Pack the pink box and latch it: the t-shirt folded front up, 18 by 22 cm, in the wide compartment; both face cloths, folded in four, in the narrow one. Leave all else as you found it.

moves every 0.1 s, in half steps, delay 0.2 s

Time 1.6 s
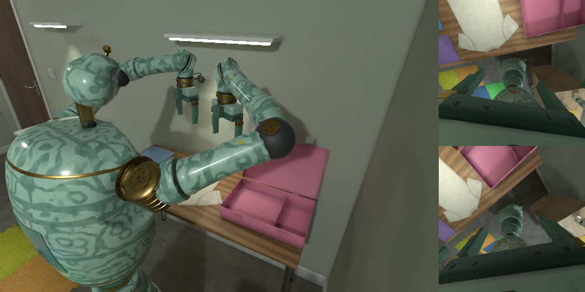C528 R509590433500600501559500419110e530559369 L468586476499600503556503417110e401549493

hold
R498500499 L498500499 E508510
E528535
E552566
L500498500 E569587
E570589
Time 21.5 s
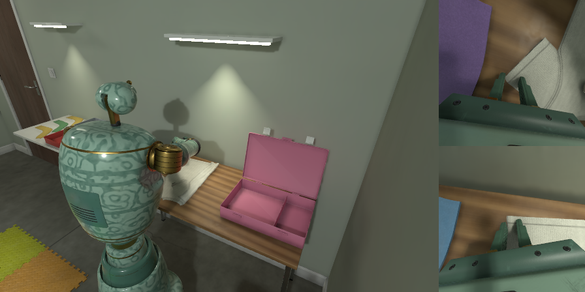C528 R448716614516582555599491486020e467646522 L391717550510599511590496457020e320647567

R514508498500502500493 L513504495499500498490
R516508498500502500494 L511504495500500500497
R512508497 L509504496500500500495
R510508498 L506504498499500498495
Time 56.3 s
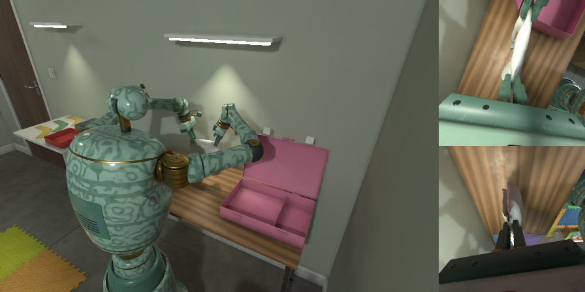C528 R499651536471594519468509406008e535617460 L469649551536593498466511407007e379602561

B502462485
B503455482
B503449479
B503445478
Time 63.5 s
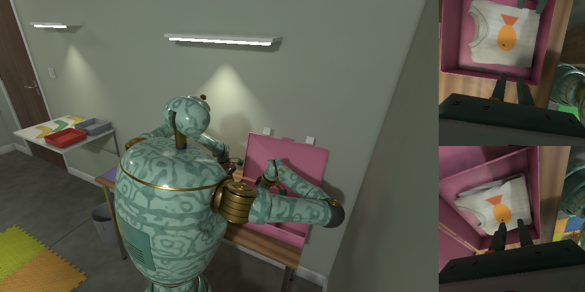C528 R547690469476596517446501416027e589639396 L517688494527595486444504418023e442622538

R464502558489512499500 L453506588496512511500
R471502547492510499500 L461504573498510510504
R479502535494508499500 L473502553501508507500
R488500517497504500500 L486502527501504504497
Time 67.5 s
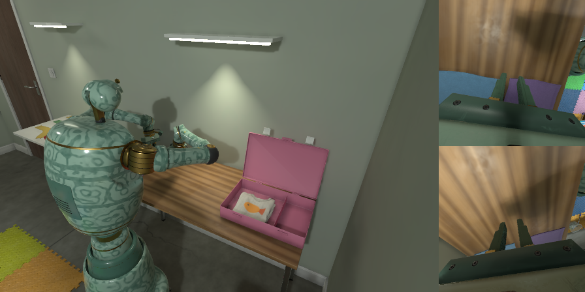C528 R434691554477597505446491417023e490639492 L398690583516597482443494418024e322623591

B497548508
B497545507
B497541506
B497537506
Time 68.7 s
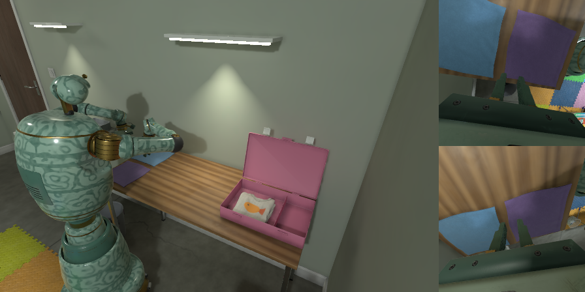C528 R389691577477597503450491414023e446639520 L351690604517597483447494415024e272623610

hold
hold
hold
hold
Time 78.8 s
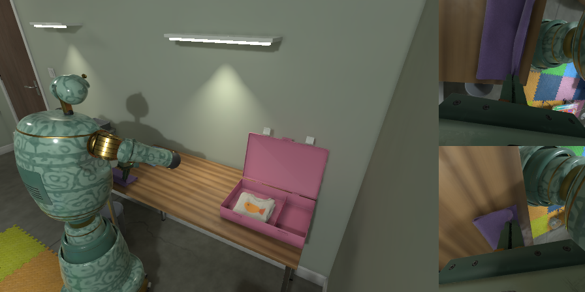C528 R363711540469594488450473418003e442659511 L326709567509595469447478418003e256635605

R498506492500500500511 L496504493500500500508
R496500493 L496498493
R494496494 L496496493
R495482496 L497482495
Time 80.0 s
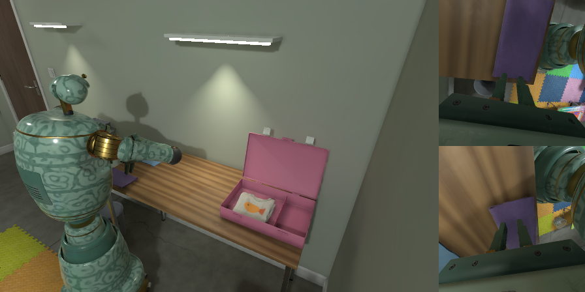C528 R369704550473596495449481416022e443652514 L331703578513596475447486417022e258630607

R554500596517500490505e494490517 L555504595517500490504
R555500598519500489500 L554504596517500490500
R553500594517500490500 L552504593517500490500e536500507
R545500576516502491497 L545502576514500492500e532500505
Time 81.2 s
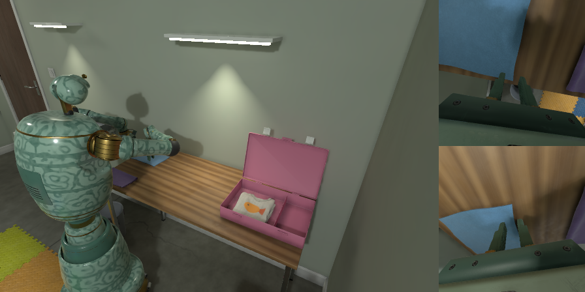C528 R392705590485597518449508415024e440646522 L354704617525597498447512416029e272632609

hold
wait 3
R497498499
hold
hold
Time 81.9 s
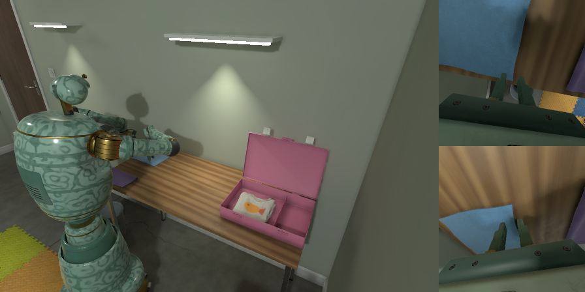C528 R392705590485597518449508415024e440646522 L354704617525597497447511416024e272632609

hold
R501520502 L501520502
R501542502 L502542503
R501550502 L502548503
R502546503 L499544503
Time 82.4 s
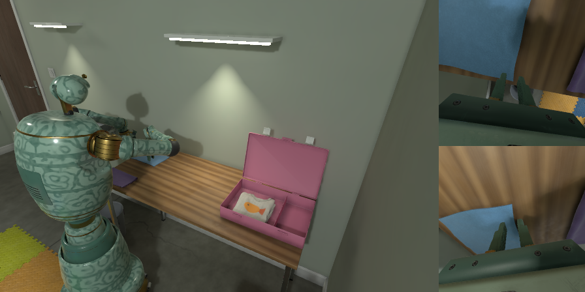C528 R391707590485597518449508415024e440647522 L354706617525597497447511416024e272633609

R500536500 L497536499502500499500
R499524498 L499524498
R501514497 L499512498
R502506499500500500491 L500506500500500500490
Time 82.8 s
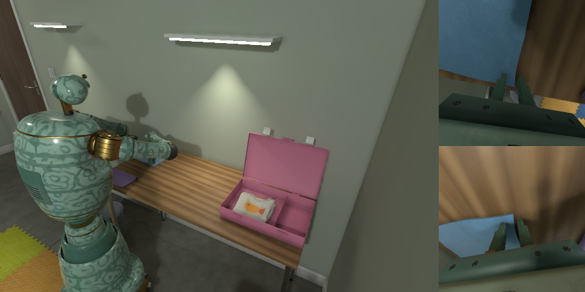C528 R392717590485597518449508415024e437652522 L354716618525597498447512416024e274639608

R504506503 L502506503
R506506506499500498492 L504506507501500502493
R508506509 L505508509
R507508508 L504508507
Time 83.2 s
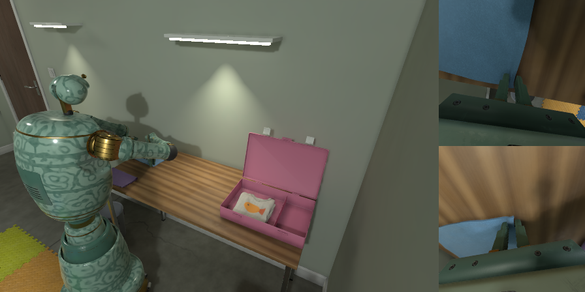C528 R392718591485597519449509415015e437653522 L354716618525597498447512416014e274639608

R506508506498500501495 L503508505498500501495
hold
L499508503
hold
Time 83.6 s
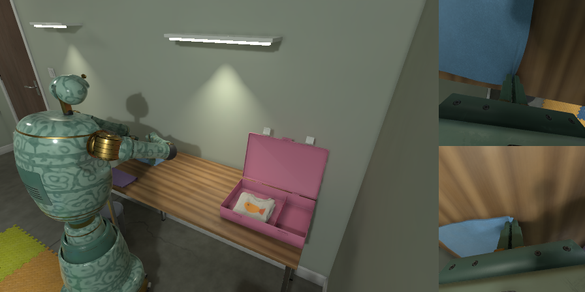C528 R393718592485597518449508414003e436653523 L355716619525597498446512416004e275639608

R506500506 L502500508
R510486513 L508486514
R512472518 L512472521
R512464518 L512464521
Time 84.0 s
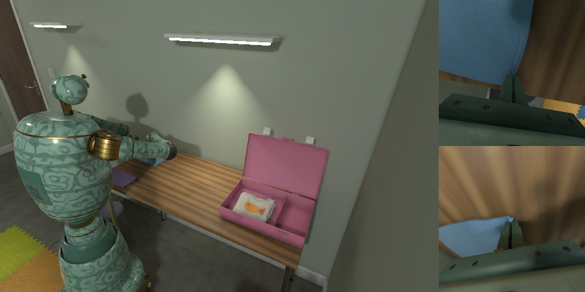C528 R393718593485597518449508414003e436652523 L355716620525597498446512416004e276639608

R510470513 L508472514
R504486507 L503486505
R501496502
hold
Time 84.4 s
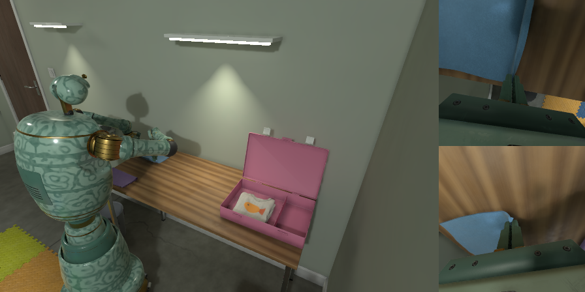C528 R396711597485597518449508414003e437648525 L358710624525597498446512416004e278636609

hold
R506482506505502497500 L505482509505500497500
R512464516510502494500 L512464518510500494500
R519450530516500491500 L520450532517500490500
R528444546521500488500 L530446545521500488500
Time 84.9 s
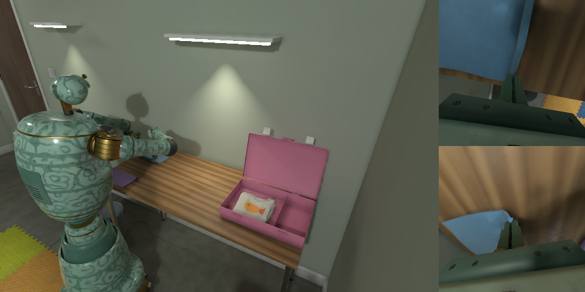C528 R396710597486597520449510415003e437647525 L358708624526597499447514417004e277636609

R538460559523500487500 L537460557523500487500e514484504
R545480569523500487500 L541478569524500486500e522496502
R545500573523500487500 L543502572526500485500e526514497
R542516571523500487500 L541520569524500486500
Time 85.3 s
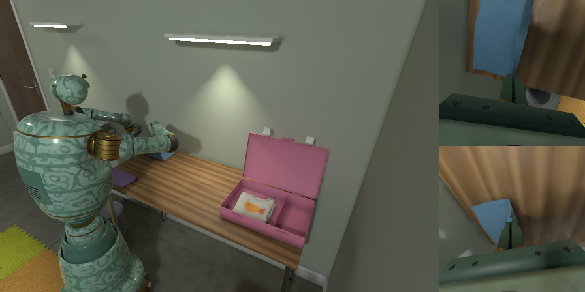C528 R402700607494594533450526417003e438642527 L364698634533593513448530420004e278632610

R535534563521500488500 L535536558524500489500
R531546551519500489500 L529548548519500489500
R522548536514500492500 L521552537514500492500
R514548522510500494500 L514550524510500494500
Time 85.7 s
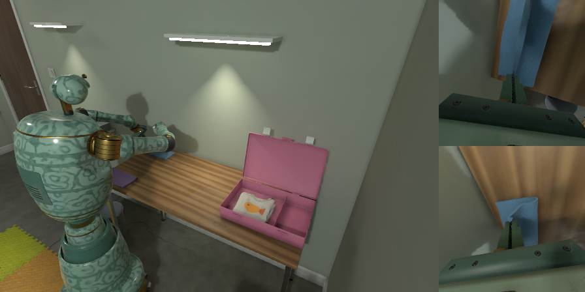C528 R411704622501588547453542422003e432645531 L373702648542587528451547427004e285636609

R510540513 L508542514507500496500
R508530509503500498514 L505532509505498497515
R504518507503500498508 L504516507503498498507
R503506505502502499516 L502508503500500500505
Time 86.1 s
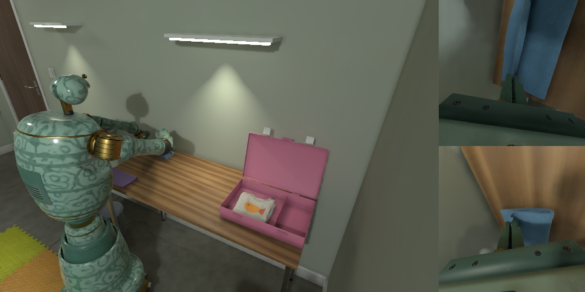C528 R415714629505584554455550426003e426651532 L376712654545582534453555430004e291644606

R504502507 L504510507
R503500505 L504504507
R502488503 L501494502
R501470502500498500500 L501476502
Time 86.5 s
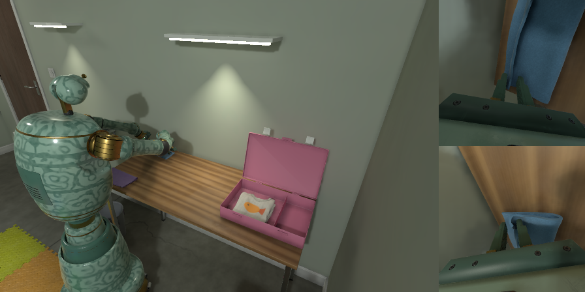C528 R416715630505584555455551427021e424652533 L378713656546581535454556431021e293645605

R491450489499492498500 L502454499499494498500
R482442471495486496503 L502440492496486497500
R471456457492480493500 L503454489491478496506e498470508
R463478445489472492500e534488479 L505478488488470495504
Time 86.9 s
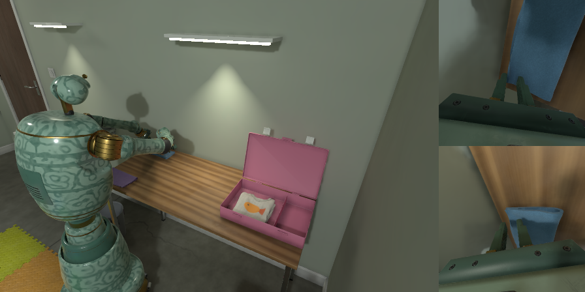C528 R416710630504584554457551425022e428649532 L378708656546582536456556430022e292642606

R460490440487468493500 L507488487488468495500
R460492437487468493503 L508488486489468492500
R459492436486468492500 L506488485489468492500
R458492437486468492500 L504490486487468493503
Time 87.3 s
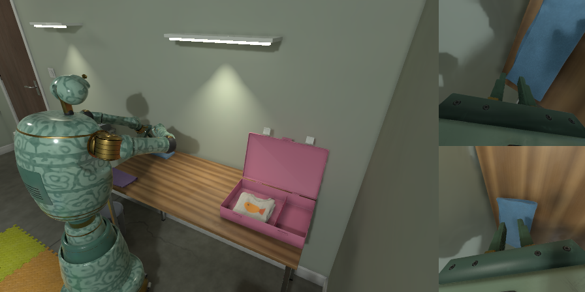C528 R409703619499587549475547415025e436645528 L379701654541583538473551418026e292638608

R457492439489468492500 L507492487490468494500
R457494439489468492503 L507492484490468494503
R454494439486468492500 L507494484489468492500
R452496440486468492500 L508494486489468492500
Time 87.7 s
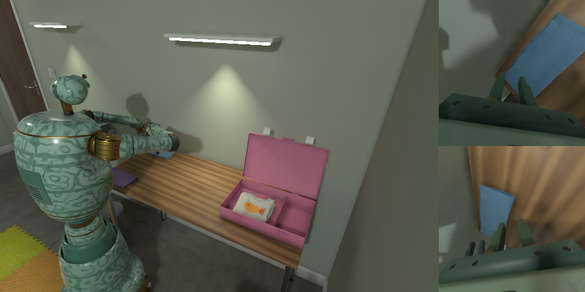C528 R401701606494591541500541409028e441641525 L380699651535584541498544410029e294637607

R449498441488466491500 L508498486487468493500
R450500443488466491503 L510498485488468495503
R446500445487468493500 L509500483490470494500
R445504446487468493500 L512502484489470492500
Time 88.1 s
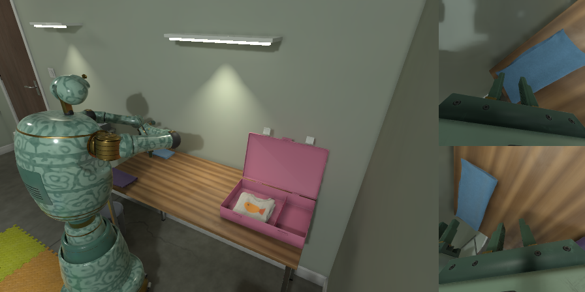C528 R391700594492595531525532409031e442636525 L381698648530586541523536409031e298637607

R441506448488468491500 L512504484489468492500e524496494
R442506450488468491503 L514506483490468494500
R440508451488468491500 L512508484488468495500
R439510452489470492500 L514508483487468493504
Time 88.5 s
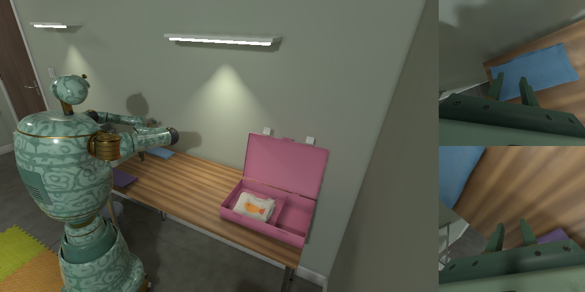C528 R379700583492598521548522415034e438633529 L384699645524588540546526415034e302637605

R436508451489470492500e459502532 L514508483489468492500
R436508451489468492500e452504534 L514508483490468494504
R437510453489468492500 L514508483490468494500
R441510455489470492503 L512508484490470494500
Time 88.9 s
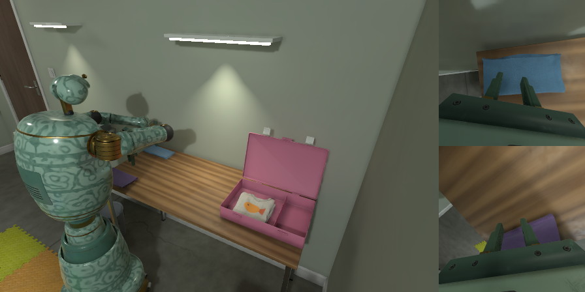C528 R365702573495599511568511428037e430632537 L386701641519591538567516427038e308638603

R451508461492476493500 L511508487492476493500
R462504473494482494500 L510504490495482496500
R481502486496490497500 L505502493496490497500
R494500494 L501500497
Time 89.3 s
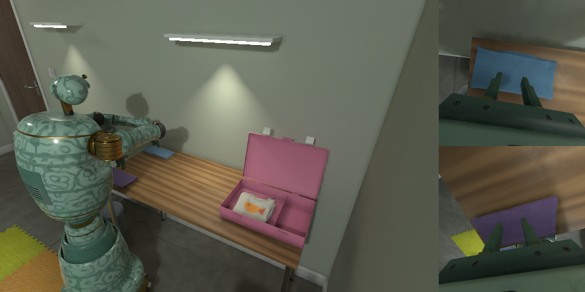C528 R353704564499600503583502444040e418632543 L389704638515593534582508443040e313639601

hold
hold
R501520493500498500500 L503518501502500499500
R502542487 L505536504503500498500
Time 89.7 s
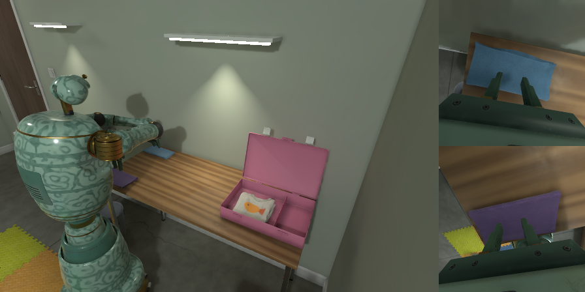C528 R350704562501600501586500448040e416632545 L390704637514593533585506447040e314639600

R502548487 L507544505
R502544487 L507542505503500498500
R501536490 L503534501
R500526496 L500524500
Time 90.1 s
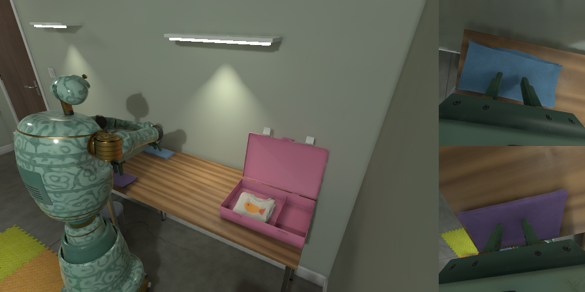C528 R351713560501600501586500449040e415636544 L391712638515592535585506447040e316643598

R499514498 L500514500
hold
R500506500498500501490 L499508498501500502490
R500506500498500501490
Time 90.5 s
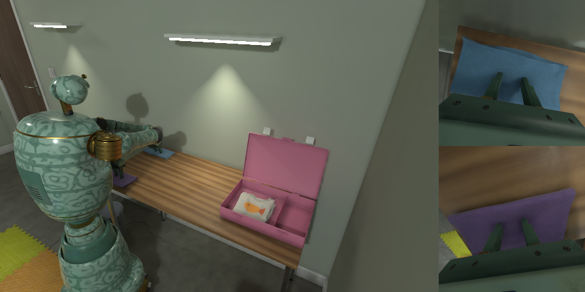C528 R351717559501600501586500449039e415639543 L391715638516592536585506447040e318646596

L498508501
L498508501498500501500
R502506499500500500490 L498508501498500501490
R502506499500500500490 L498508501498500501490
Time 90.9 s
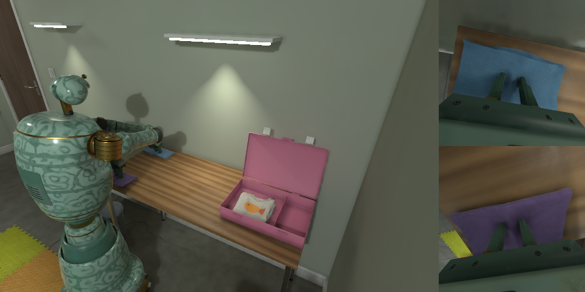C528 R351717559500600501586500449030e415640543 L391715638516592536585506447030e318646596

hold
hold
R500506500500500500490 L498508501501498502490
R500506500500500500490 L498508501501498502490
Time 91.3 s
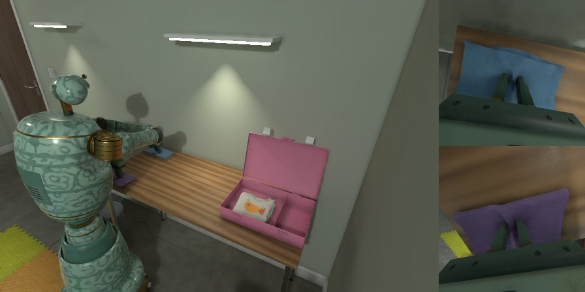C528 R351717559500600501586500449021e415640543 L391715638516592535585506447021e318646596

hold
hold
R502506499500500500493 L497508499500500500494
R502506499500500500493 L497508499500500500494
R500508500497500499495 L498508501498500501494
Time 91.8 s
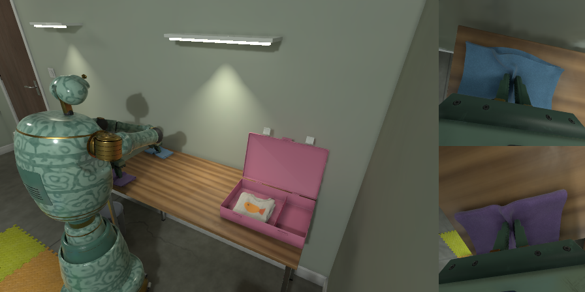C528 R350717559500600501586500449013e415639543 L391715638515592536585506448012e318646596

R500508500497500499495
R500498500500500500500e503506496 L497500499
R500482500 L497484499
R502470499 L500470500
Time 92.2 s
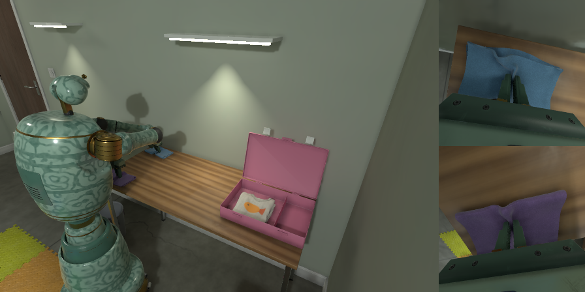C528 R351717559501600501586500449008e415639543 L391715638516592536585506448008e318646596

R500460500 L500460500e493474513
R500468500 L499466498
R500486500
hold
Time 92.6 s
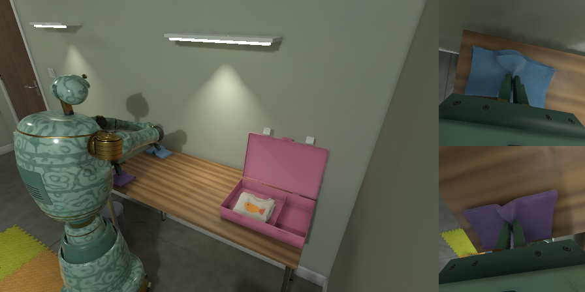C528 R351711559500600501586500449008e416636543 L391710638515592536585506448007e316642598

hold
hold
hold
R499478498 L497480495
R499454498 L495456491
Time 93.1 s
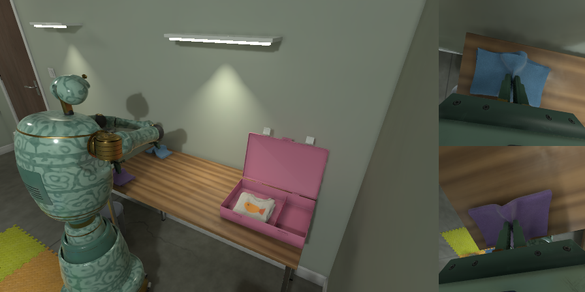C528 R351709559500600501586500449008e416635544 L391708638515592536585506448007e316641598

R501434497 L493434488
R503422498 L490422483500502500500
R515416498500504500500 L485416477501506502500
R532418496500510500500 L481418470501510502500
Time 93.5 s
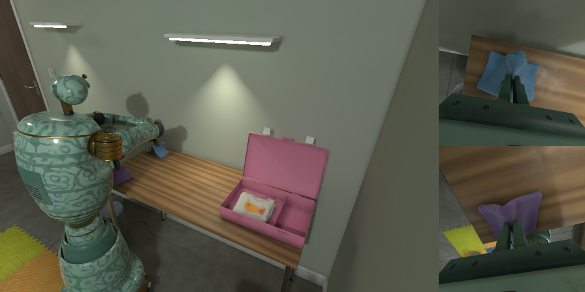C528 R351700559500600501586500449008e418629544 L390699637516592536585506448007e313637601

R559434495499518503500e561468466 L473432460499518503500e459456521
R581450494499526503500e581480448 L467448454499524503500
R595464493502530503500e586484436 L465460451500528504500
R599472493504532503500e584488428 L466468448500532504500
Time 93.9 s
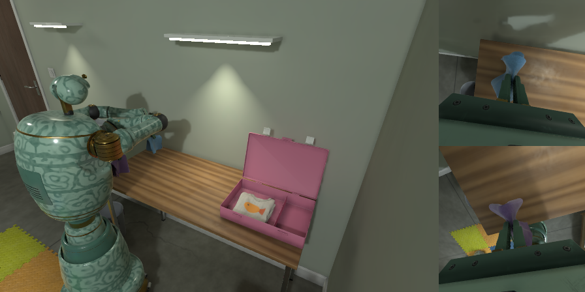C528 R358683558499600502582502443007e426619540 L386682630518592535580507441007e305627606

R600476494502532503500 L467474445500532504500
R604480497501534502500 L468474442500532504500
R605482499502534503500 L469476437499534503500
R604482501502536503500 L472478433499536503500
